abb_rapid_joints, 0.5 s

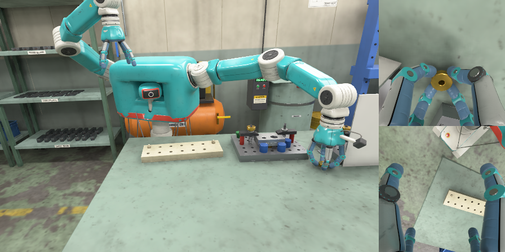R joints 121 20 -53 73 113 -115 -1, 352 40 320, 0 0 -100, 0 100 0, 126, tips 0 -73 123, 72 0 123, 0 72 123, -72 0 123. L joints 63 98 -87 53 -62 75 -37, 346 760 14, 0 0 -100, 100 -4 0, 25, tips 0 19 123, 20 0 123, 0 -19 123, -18 0 123. Torso joints 358. Base. Camera 1062 601 395, -87 -35 -36, -36 93 -4
T_ROB_R: MoveAbsJ [120.9,20.4,-52.8,73.1,112.5,-114.7,-0.9], vmax, fine, tool0;
T_ROB_R: g_MoveTo 126.1;
T_ROB_R: Set_thumb [0.0,-72.6,123.2];
T_ROB_R: Set_index [72.4,0.0,123.3];
T_ROB_R: Set_middle [0.0,72.4,123.3];
T_ROB_R: Set_ring [-72.4,0.0,123.3];
T_ROB_L: MoveAbsJ [63.3,98.0,-86.6,53.3,-61.9,75.1,-36.8], vmax, fine, tool0;
T_ROB_L: g_MoveTo 24.6;
T_ROB_L: Set_thumb [0.0,19.2,123.4];
T_ROB_L: Set_index [19.6,0.0,123.5];
T_ROB_L: Set_middle [0.0,-18.8,123.2];
T_ROB_L: Set_ring [-18.4,0.0,122.9];
Set_torso [358.4];
Set_base [0.0,0.0,0.0];

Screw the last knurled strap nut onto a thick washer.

T_ROB_L: MoveAbsJ [64.8,99.3,-85.8,54.3,-63.2,77.0,-36.1], vmax, fine, tool0;
T_ROB_L: g_MoveTo 9.2;
T_ROB_L: Set_thumb [0.0,8.7,118.4];
T_ROB_L: Set_index [4.6,0.0,116.5];
T_ROB_L: Set_middle [0.0,-5.2,116.6];
T_ROB_L: Set_ring [-5.5,0.0,116.8];
Set_base [0.1,0.0,0.0];
